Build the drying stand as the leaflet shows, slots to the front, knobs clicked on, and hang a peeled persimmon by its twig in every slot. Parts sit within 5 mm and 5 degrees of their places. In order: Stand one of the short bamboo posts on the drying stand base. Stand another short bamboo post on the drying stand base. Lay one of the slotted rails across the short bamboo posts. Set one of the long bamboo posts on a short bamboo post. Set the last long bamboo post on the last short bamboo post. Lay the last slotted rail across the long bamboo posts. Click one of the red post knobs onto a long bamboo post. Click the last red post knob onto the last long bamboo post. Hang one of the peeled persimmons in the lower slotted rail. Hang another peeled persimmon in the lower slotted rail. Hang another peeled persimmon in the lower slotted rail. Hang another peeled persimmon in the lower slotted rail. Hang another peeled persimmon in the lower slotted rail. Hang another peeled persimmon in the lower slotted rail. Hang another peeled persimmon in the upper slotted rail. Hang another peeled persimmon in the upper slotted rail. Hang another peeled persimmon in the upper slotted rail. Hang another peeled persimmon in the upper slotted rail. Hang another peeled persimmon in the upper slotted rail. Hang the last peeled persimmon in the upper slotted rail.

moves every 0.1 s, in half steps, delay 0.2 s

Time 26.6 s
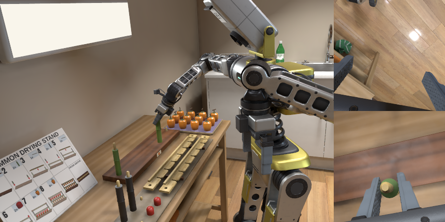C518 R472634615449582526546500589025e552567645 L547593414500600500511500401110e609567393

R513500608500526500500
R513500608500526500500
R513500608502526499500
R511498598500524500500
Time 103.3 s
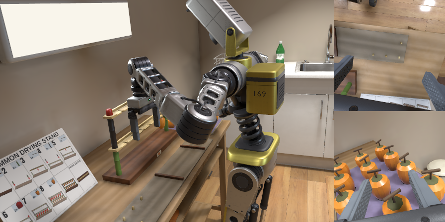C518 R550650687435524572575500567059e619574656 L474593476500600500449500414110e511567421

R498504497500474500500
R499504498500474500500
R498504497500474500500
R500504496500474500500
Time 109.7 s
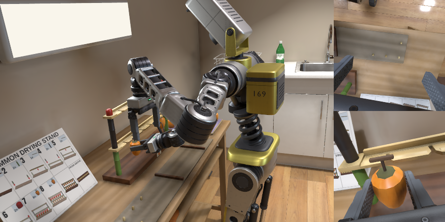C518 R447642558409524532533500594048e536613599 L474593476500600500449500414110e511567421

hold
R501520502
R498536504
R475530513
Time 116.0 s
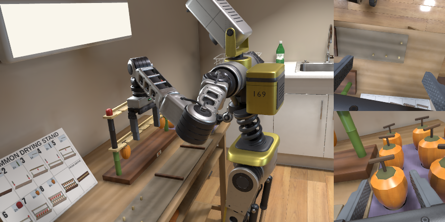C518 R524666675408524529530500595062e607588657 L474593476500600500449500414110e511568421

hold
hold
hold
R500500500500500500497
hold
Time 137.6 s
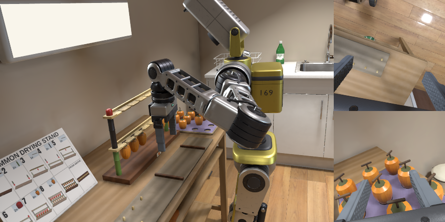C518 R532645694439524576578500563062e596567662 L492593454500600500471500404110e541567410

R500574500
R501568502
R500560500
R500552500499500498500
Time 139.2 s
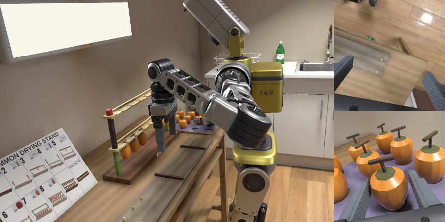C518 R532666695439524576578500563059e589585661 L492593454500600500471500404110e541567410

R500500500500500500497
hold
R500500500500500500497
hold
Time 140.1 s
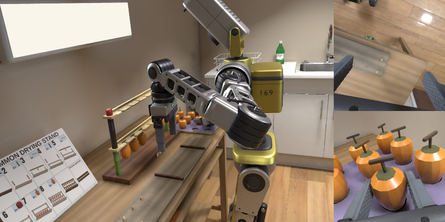C518 R532665695439525575577500563050e589584661 L492593454500600500471500404110e541567410

R458452449500492500500
R443460430501488502500
R437468421501488502497
R431474416500486500500
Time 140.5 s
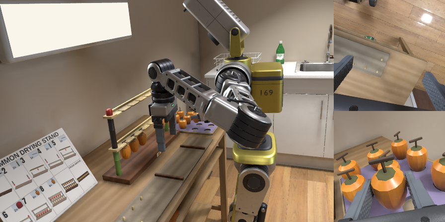C518 R526656687436525573575500566049e591579662 L492593454500600500471500404110e541567410

R429478412500486500500
R431484411500484500500
R429488412501482502500e463534495
R429490412501484502500e455536493
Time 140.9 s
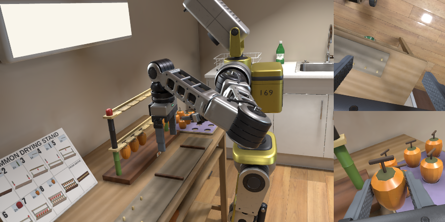C518 R511651668429525566568500574049e588582662 L492593454500600500471500404110e541567410

R430492410500484500500
R432494408500484500500
R431492411498484501500
R431494411500486500500
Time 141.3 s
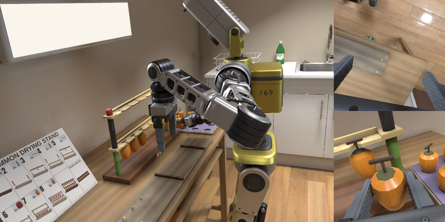C518 R494649647420524555557500582049e576593659 L492593454500600500471500404110e541567410

R431494411500486500500
R431492411500484500500e438536471
R432492413500484500500e436530467
R439494420500486500500e442528466
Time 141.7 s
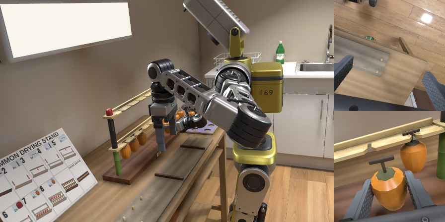C518 R479648627415524546548500588049e564602653 L492593454500600500471500404110e541567410

R451496434498490501500e454522470
R467496457498492501500
R485496481500496500500
hold
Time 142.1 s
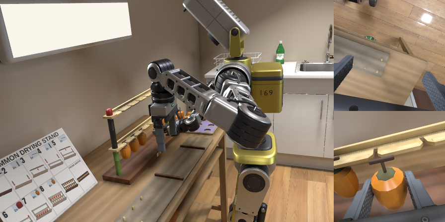C518 R468647613411524539541500591049e554606647 L492593454500600500471500404110e541567410

hold
R484502508
R466504514500502500500
R462502515
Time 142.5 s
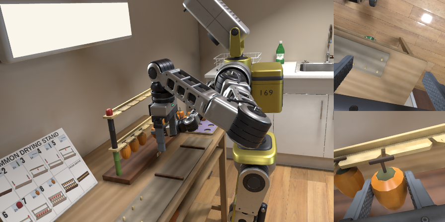C518 R467647613411524539540500592049e554607647 L492593454500600500471500404110e541567410

R466500514
R473500513
R478502510
R487504506
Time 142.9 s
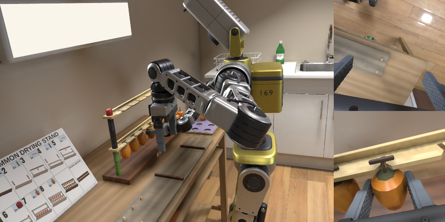C518 R459647616412524540541500591049e550606646 L492593454500600500471500404110e541567410

R495506503
R498506501
hold
hold
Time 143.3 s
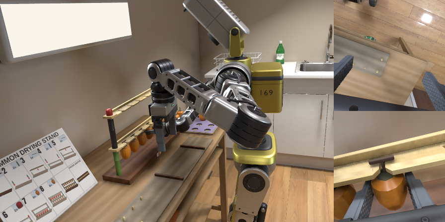C518 R457648617412524540541500591049e549606645 L492593454500600500471500404110e541567410

hold
R500500500500500500513
hold
hold
hold
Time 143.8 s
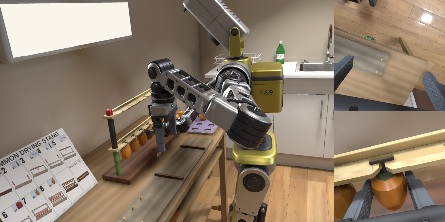C518 R457648617412524540541500591062e549606645 L492593454500600500471500404110e541567410

R516498492
R545492481
R562490482
R562492496
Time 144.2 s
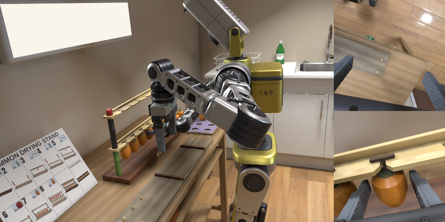C518 R459648616412524540541500591062e550607645 L491593454500600500471500404110e541567410

R557494525
R552496559500498500500e553458545
R550496582
R551496591500498500500
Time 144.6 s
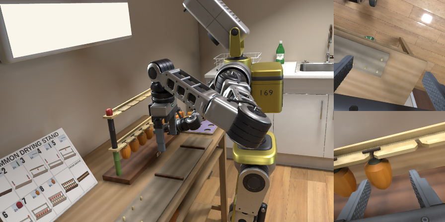C518 R474646620411524539540500591062e561602652 L492593454500600500471500404110e541567410

R554496591500498500500
R554496591500498500500
R553498590500498500500
R551498591
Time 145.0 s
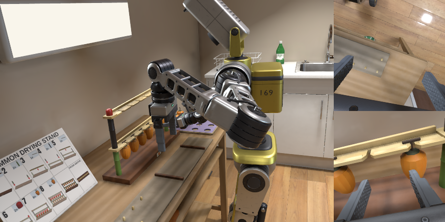C518 R486645640411525538539500592062e576589660 L492593454500600500471500404110e541567410

R552496592500498500500
R552496592
R554496591500498500500
R554496591
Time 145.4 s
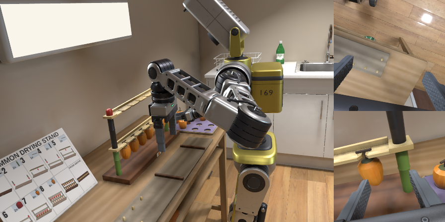C518 R497644660410525536538500593062e588577663 L492593454500600500471500404110e541567410

R554498591500498500500
R555500589
R559500588500498500500
R562502586
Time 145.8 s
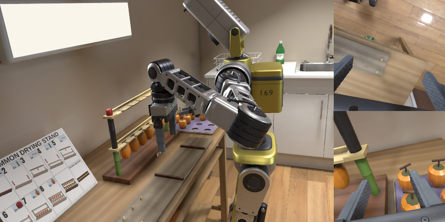C518 R509644680410525535536500593062e595568663 L492593454500600500471500404110e541567410

R565506582500498500500
R567510578
R570514576
R574518571500498500500
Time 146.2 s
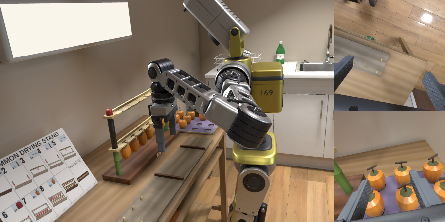C518 R523645698409524533534500594062e597566662 L492593454500600500471500404110e541567410

R568520558
R559518543
R539512527
R518506512500500500500
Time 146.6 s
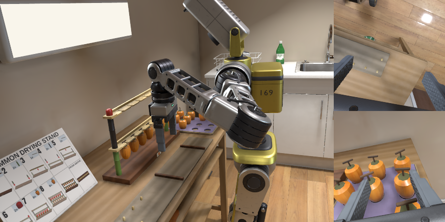C518 R538649710408525532533500594062e596571662 L492593454500600500471500404110e541567410

hold
hold
hold
R500524500500500500497
R499548498
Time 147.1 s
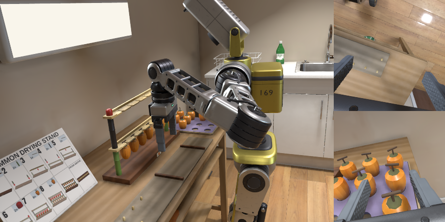C518 R540650712408525532533500594062e595572662 L492593454500600500471500404110e541567410

R501556497e472556497
R502550499
R497544499
R502542499500500500500
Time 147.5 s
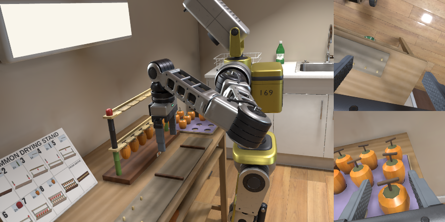C518 R540658712408525532533500595059e592580662 L492593454500600500471500404110e541567410

R500524500
R500510500
hold
R500500500
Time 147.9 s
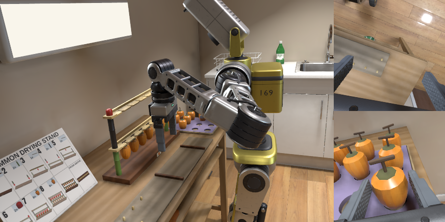C518 R540666712408524531532500595059e588589660 L492593454500600500471500404110e541567410

R500500500500500500497
hold
R500500500500500500497
hold
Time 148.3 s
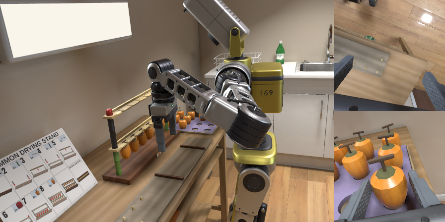C518 R540666712408524531532500595056e588590659 L492593454500600500471500404110e541567410

R500500500500500500497
hold
R500500500500500500497
hold
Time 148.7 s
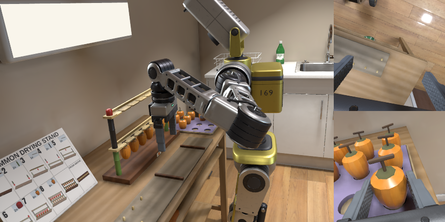C518 R540666712408524531532500595052e588590659 L492593454500600500471500404110e541567410

R500496500500500500497
R497480495
R492462488500502500497
R478464466
R463478443500502500497
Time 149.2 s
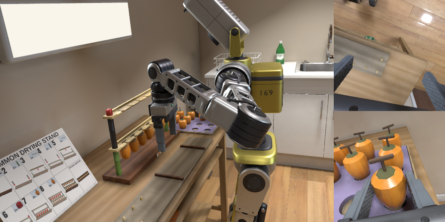C518 R540663711408524532533500595049e590584661 L492593454500600500471500404110e541567410

R452484426500504500500
R450484418500504500500
R446484413500504500500
R446486413
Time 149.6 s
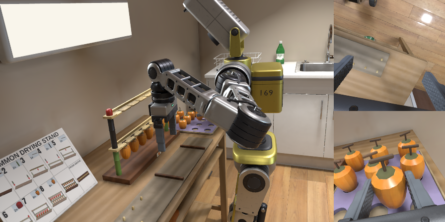C518 R531658698409525535536500593049e593575662 L492593454500600500471500404110e541567410

R445486414501502502497
R445486414501504502500
R445486411500504500500
R446486413500504500500
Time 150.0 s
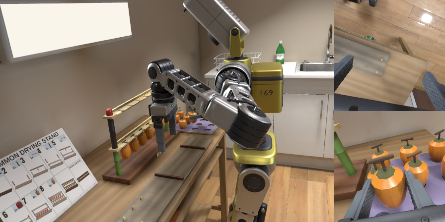C518 R520655679410524537538500592049e593574663 L492593454500600500471500404110e541567410

R446486416500504500500
R441486416498504501500
R438486419498504501500e457540497
R436486420501504502500
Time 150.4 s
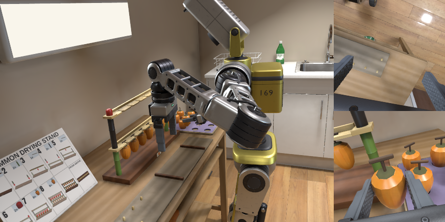C518 R508652661412525541542500591049e588580662 L492593454500600500471500404110e541567410

R432486425501504502500
R430486428500504500500
R426484433500504500500
R425486439500504500500
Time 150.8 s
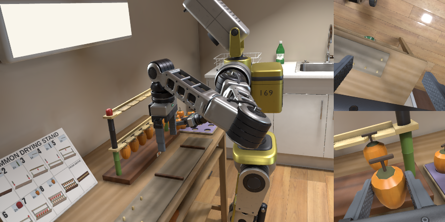C518 R493649644413524544545500589049e577591660 L492593454500600500471500404110e541567410

R434490452
R450492466500502500500
R472494482
hold
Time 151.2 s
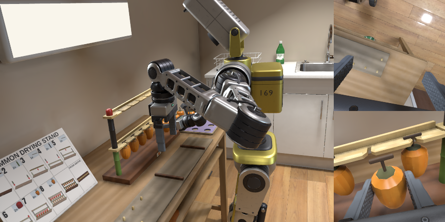C518 R479647632414524546547500588049e565599655 L491593454500600500471500404110e541567410

R500500500
hold
R498500501
R484502508500502500500
R468502513
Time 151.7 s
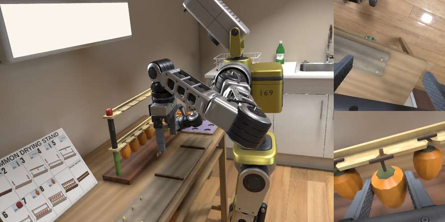C518 R476646630415524546548500588049e564600654 L492593454500600500471500404110e541567410

R464502514
R468500513
R474500512e483494499
R478502510
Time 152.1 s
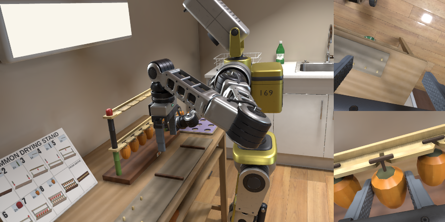C518 R470647633415524547549500587049e561601653 L492593454500600500471500404110e541567410

R485506507
R495508503
hold
hold
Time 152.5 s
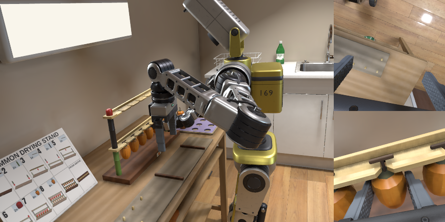C518 R466648635415524547548500588049e558600653 L492593454500600500471500404110e541567410

hold
R500500500500500500514
hold
hold
hold
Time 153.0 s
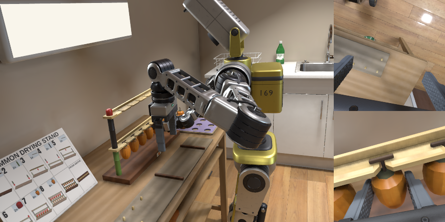C518 R466648635415524547548500588062e558600653 L492593454500600500471500404110e541567410

R513498491
R538494478
R556488476
R557484489500502500500
